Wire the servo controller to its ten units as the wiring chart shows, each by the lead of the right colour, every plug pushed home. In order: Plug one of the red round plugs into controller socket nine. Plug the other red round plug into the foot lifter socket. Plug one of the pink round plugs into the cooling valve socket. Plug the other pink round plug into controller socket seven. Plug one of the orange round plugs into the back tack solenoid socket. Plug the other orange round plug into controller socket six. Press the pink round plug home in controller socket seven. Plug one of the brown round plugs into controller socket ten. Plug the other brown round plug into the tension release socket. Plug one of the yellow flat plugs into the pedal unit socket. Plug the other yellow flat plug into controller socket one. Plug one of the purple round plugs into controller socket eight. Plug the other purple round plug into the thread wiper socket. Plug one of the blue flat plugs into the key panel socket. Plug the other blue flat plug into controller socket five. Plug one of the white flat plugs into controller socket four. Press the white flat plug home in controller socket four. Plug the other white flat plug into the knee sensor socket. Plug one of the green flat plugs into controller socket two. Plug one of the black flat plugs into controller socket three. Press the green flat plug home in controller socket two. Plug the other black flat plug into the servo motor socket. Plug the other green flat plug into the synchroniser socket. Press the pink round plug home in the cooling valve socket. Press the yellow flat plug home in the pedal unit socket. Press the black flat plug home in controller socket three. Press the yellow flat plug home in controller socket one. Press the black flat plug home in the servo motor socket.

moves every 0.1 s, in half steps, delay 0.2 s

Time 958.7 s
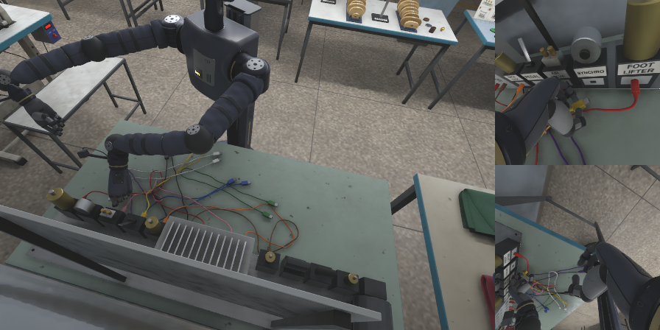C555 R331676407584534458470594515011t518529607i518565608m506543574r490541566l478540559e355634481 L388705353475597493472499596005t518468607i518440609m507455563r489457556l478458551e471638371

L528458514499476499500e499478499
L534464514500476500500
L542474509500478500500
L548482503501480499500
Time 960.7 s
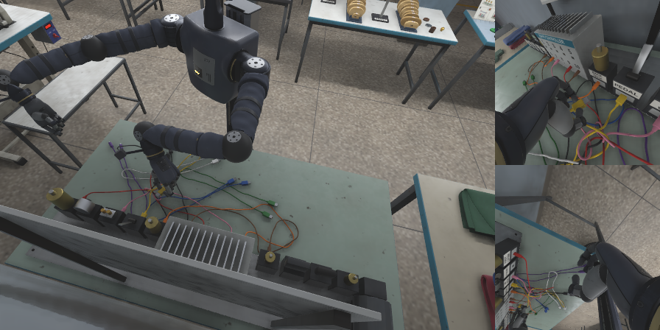C555 R331676407584534458470594515011t518529607i518565608m506543574r490541566l478540559e355634481 L438691351483596480423500564005t519468607i518441609m507455563r489457556l478458551e504632359

L555500488499496499500
L555498488499494499500
L554498486500494500500
L557500486500496500500t500479487
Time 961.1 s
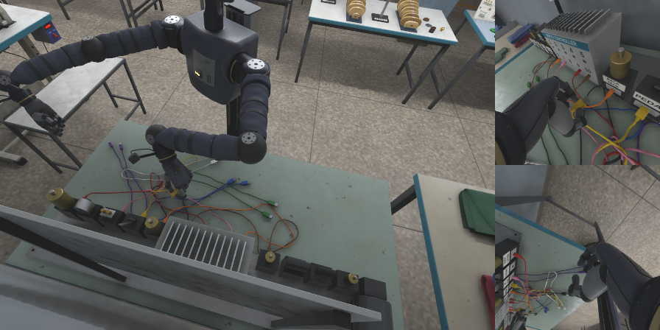C555 R330676407584534458470594515011t518529607i518565608m506543574r490541566l478540559e355634481 L449691349484597479421500561005t520468607i518441608m507455563r489457556l478458551e514632358

L557500486500496500500
L554498486501496499500
L547498488501496499500
L540498489500496500500
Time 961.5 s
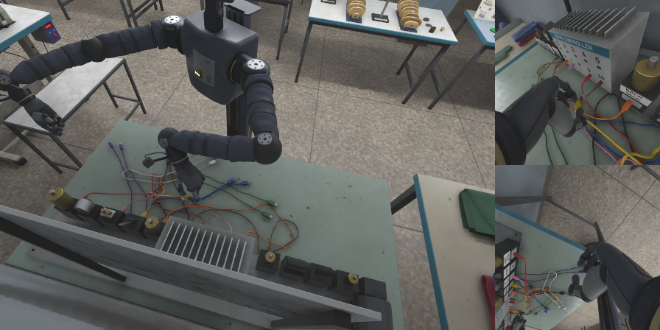C555 R331676407584534458470594515011t518529607i518565608m506543574r490541566l478540559e355634481 L461690346485597479419500558005t520468607i518441608m507455563r489457556l478458551e525632359

L530498493
L521498496499498499500
Le508492500
L504500499
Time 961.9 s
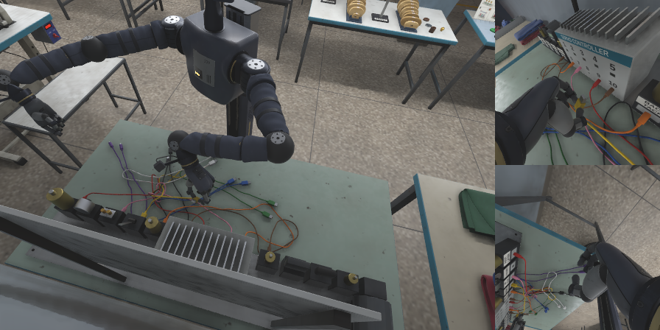C555 R331676407584534458470594515011t518529607i518565608m506543574r490541566l478540559e355635481 L468690344485597479417500557005t520468607i518441608m507455563r489457556l478458551e532632360

hold
hold
hold
hold
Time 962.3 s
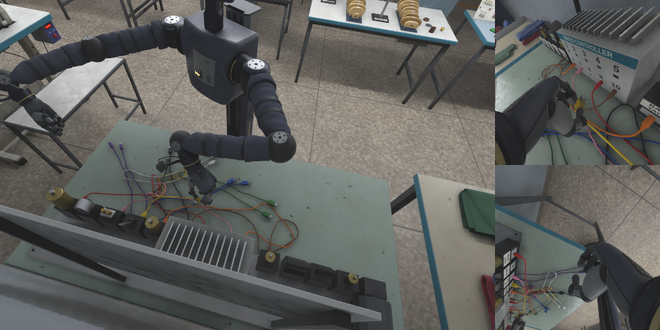C555 R330676407584534458470594515011t518529607i518565608m506543574r490541566l478540559e355635481 L469690344486597478417500556005t520468607i518441608m507455563r489457556l478458551e532631360

Lt499479486
hold
hold
hold
